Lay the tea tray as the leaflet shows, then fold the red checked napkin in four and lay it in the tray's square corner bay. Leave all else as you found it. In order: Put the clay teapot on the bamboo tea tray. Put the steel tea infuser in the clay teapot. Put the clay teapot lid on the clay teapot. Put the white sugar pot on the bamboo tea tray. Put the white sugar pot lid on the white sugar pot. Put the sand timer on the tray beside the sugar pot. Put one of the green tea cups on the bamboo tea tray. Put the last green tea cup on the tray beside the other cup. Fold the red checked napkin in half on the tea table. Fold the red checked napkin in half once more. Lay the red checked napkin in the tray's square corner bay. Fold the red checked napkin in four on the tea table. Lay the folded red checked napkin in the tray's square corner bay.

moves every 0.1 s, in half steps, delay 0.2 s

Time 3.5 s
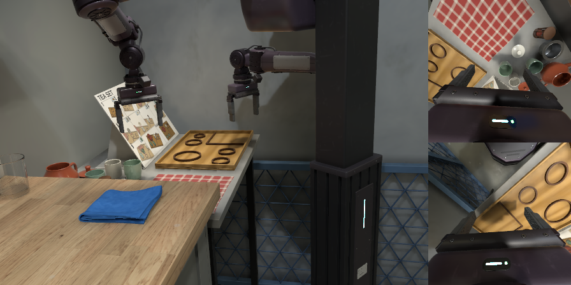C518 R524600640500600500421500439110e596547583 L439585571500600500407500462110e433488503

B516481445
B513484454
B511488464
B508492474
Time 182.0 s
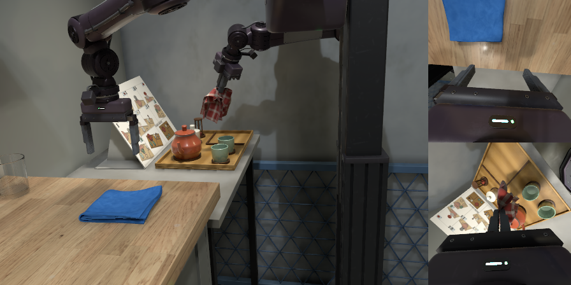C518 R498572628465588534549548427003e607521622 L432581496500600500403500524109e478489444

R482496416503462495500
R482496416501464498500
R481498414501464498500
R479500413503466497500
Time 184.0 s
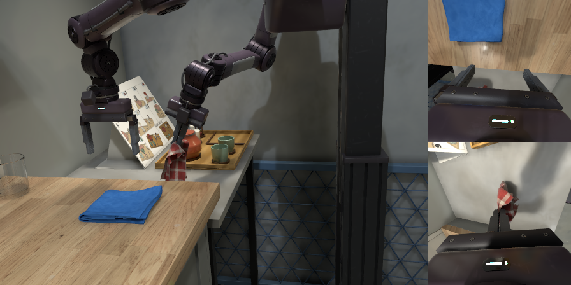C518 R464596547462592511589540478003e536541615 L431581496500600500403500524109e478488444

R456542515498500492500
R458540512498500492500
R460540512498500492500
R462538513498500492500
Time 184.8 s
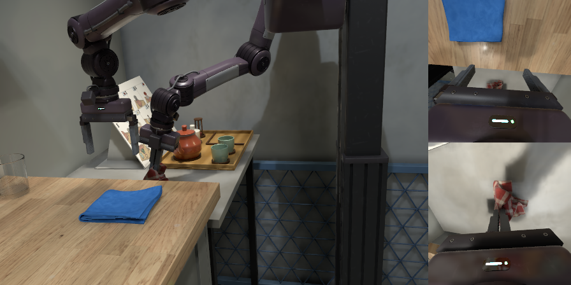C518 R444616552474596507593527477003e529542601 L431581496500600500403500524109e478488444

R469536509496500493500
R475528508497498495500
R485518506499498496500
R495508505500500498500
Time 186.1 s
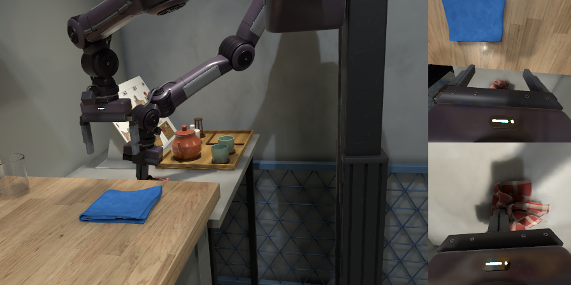C518 R434627554483598505596518476003e516535591 L431581496500600500403500524109e478488444

R503498503500500500511
hold
hold
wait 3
R499490502
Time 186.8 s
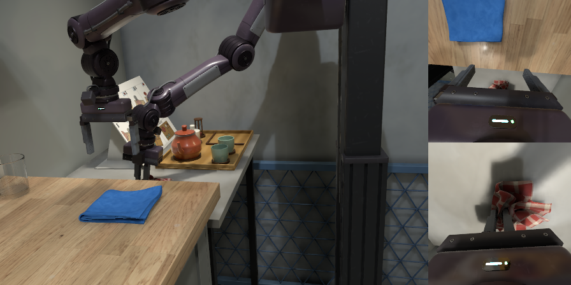C518 R434627555483598505596518476014e516535591 L431581496500600500403500524109e478488444

R495480503
R491462506498500499505
R493442512
R510428514500500498516
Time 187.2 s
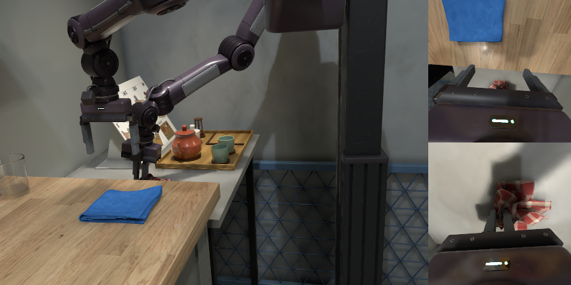C518 R433625555483598505596517477014e516535591 L431581496500600500403500524109e478488444

R536424512499500496500
R550430512499500496518
R548440511
R537454508499500496500
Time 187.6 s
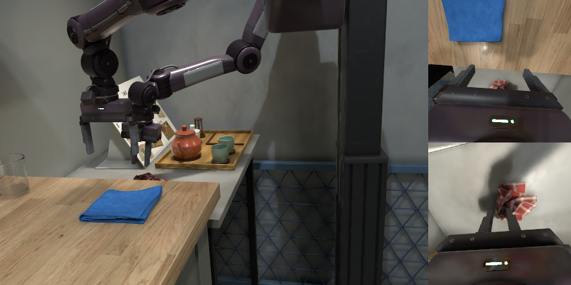C518 R436609557485599503596515476037e521539595 L431581496500600500403500524109e478488444

R524470506
R513486503
hold
R502498501500502500503
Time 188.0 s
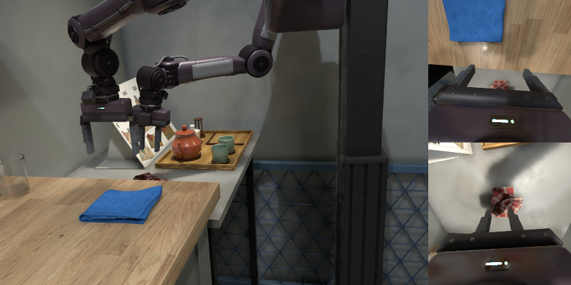C518 R443600559486599503596514476038e530543594 L431581496500600500403500524109e478488444

hold
hold
hold
R502498501
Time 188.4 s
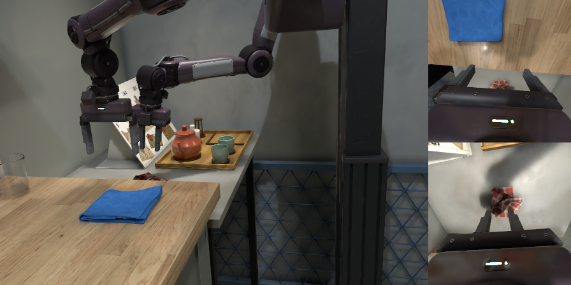C518 R443600559487599503596514475038e530543594 L431581496500600500403500524109e478488444

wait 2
R512510499500498498495
R524526496498498492484
R541548492497500486500
R553564489496500484484
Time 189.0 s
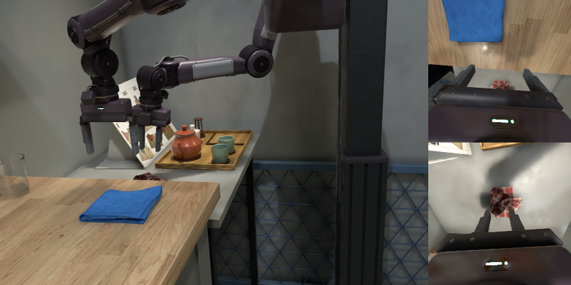C518 R444601558487599503596513476041e531543594 L431581496500600500403500524109e478488444

R547574491499500486500
R532574494498500492500
R516560500499500496500
R507544502
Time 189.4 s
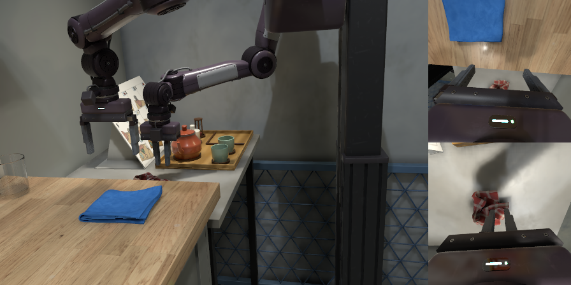C518 R453614556498600501597502476021e533544593 L431581496500600500403500524109e478488444

R502534501
R502528501
R502522501
R502518501498500500490
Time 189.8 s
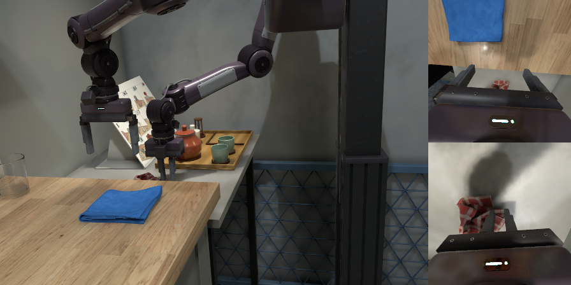C518 R455626556500600501597500476021e530543594 L431581496500600500403500524109e478488444

R500510502
R499506502500500500490
R497506503
R497506503500500498492
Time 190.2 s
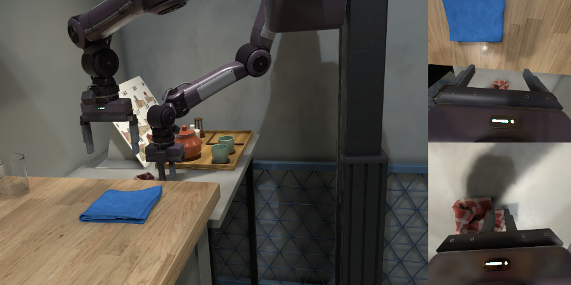C518 R455629556500600500597500476020e528542594 L432581496500600500403500524109e478488444

R499506504500500498495
R499506504
hold
hold
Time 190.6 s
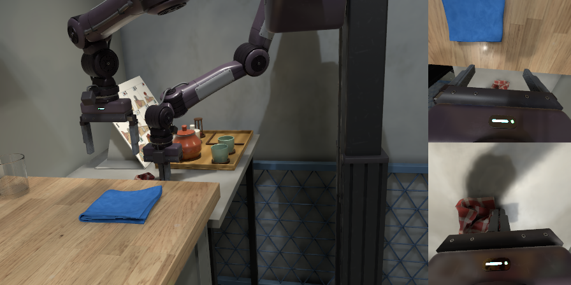C518 R453629556500600500597500476002e527541593 L431581496500600500403500524109e478489444

hold
hold
R506490501500500502500
R509472496501500504500
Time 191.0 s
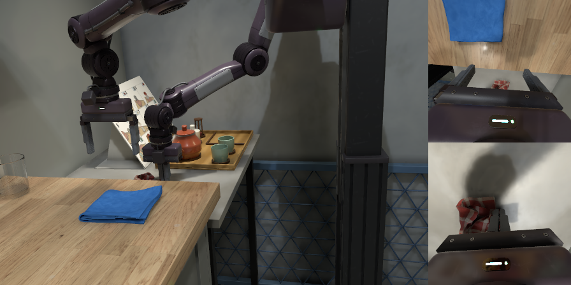C518 R453629556500600500597500476002e526541593 L432581496500600500403500524109e478489444

R512454489501500506500
R514440488502500508500
R517434494502500508500
R515432503504500507500
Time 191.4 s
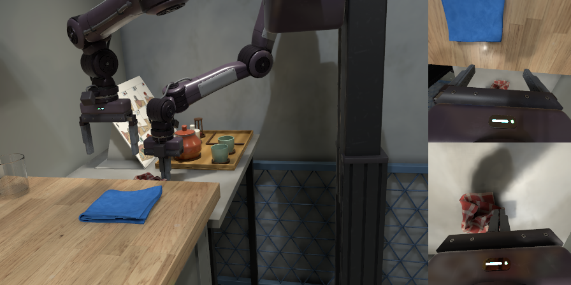C518 R454622554496600501597504476002e531543594 L431581496500600500403500524109e478489444

R515432513504500509500
R516438523503500512500
R521462542502500508500
R523488560
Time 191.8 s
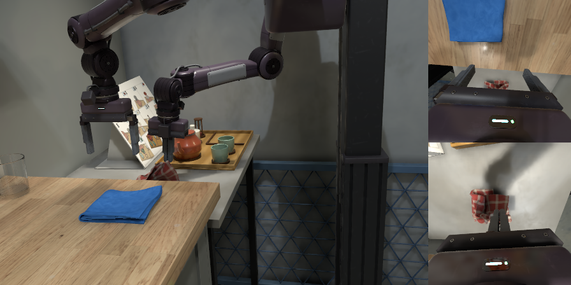C518 R457607555489599503597511477002e539545596 L431581496500600500403500524109e478488444

R525506568
R522512565
R518512549
R511508530
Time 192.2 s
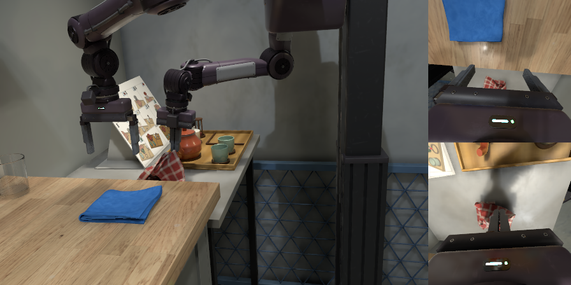C518 R462605568487599504596514477002e548547601 L431581496500600500403500524109e478488444

R506504515
hold
hold
hold
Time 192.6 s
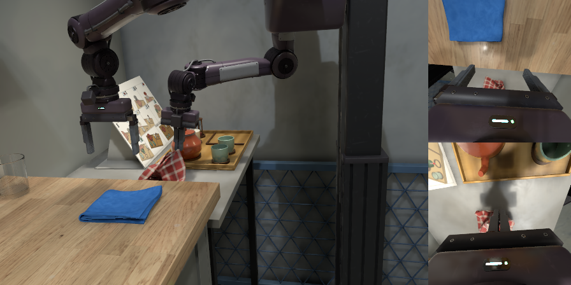C518 R463607573487599504596514477002e552547604 L431581496500600500403500524109e478488444

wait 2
L510502516500502500488
L520508532500504500460
L535514557500508500460
L546520577498512500460e480514546
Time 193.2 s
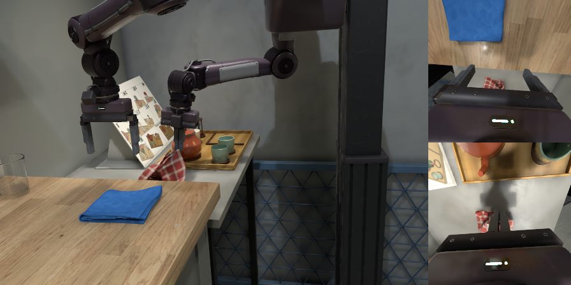C518 R464607573487599504596514477002e552547604 L432581497500600500403500525109e478489444

L547526585498514500460e477514557
L547534585500514500460e481520558
L547550573500514500460
L541566560500514500460
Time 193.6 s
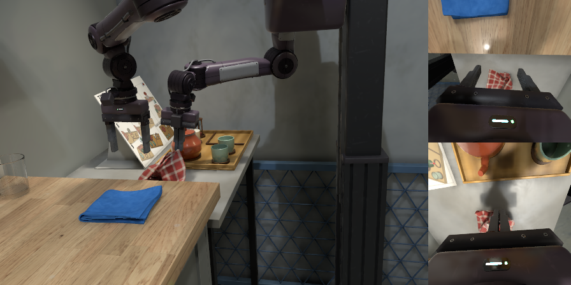C518 R464607573487599504596514477002e552547604 L440586512500600500405500533075e474492453

L536580547500514500460
L531588536500514500468
L527582526502512500500
L522570521502510501500
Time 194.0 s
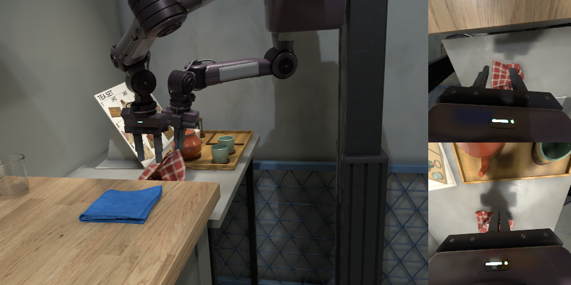C518 R464607574487599504596514477002e552547604 L449600527500600499410501543039e473500465

L515550513500506502500
L510528508500504500500
L505510503
L502502501
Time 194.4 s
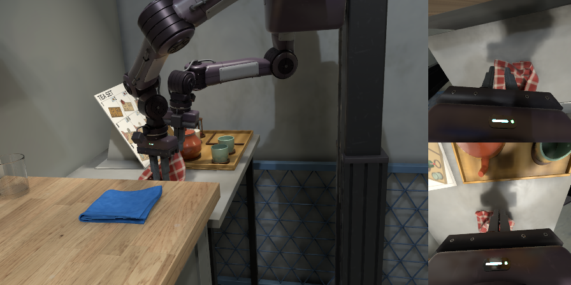C518 R464607573487599504596514477002e552547604 L454616531500600500413501549022e475508472

hold
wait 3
L501498498
hold
hold
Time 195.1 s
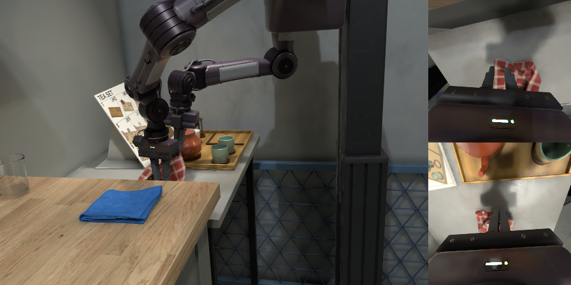C518 R464607574487599504596514477002e552547604 L454618532501600500413501550022e476509473

hold
L502516500500502502500
L504536501500506502500
L505542503500508500500
L503542503500506500500
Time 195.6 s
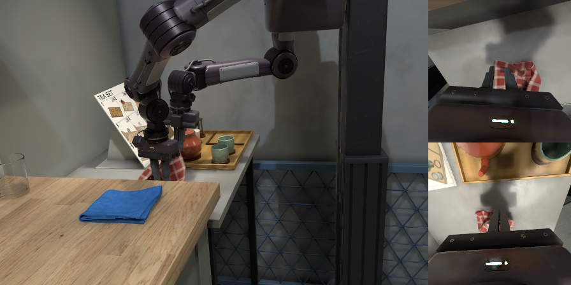C518 R464607573487599504596514477002e552547604 L454619532500600500414500551022e476509473

L502534501
L502522501500502502493
L500510500
L497502503500500500490
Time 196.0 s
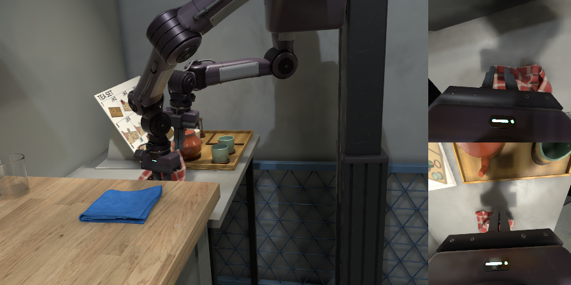C518 R463607574487599504596514477002e552547604 L454629533500600500416500554022e478514478

L495502503500500500490
L495502503500500500490
L497502503500500500494
L495502503500500500494
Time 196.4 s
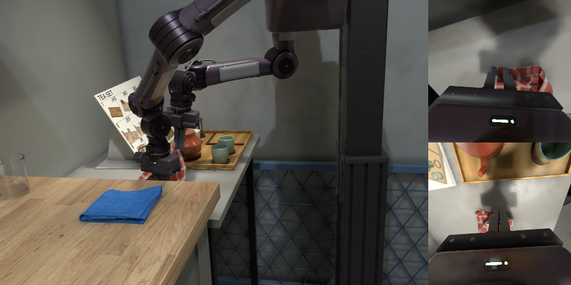C518 R464607573487599504596514477002e551547604 L453630533500600500416500555012e478514480

L496502501500500500494
hold
hold
L501502498500500500495
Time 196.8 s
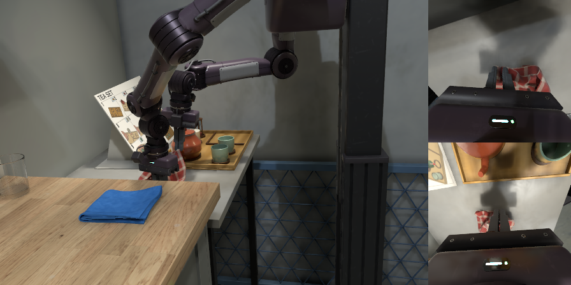C518 R464607574487599504596514477002e551547604 L452630534500600500416500555008e478514481

hold
hold
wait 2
R499488504501500504500 L501486496500496502500e494490491
R494476510501500506500 L500468492501490506500e488480474
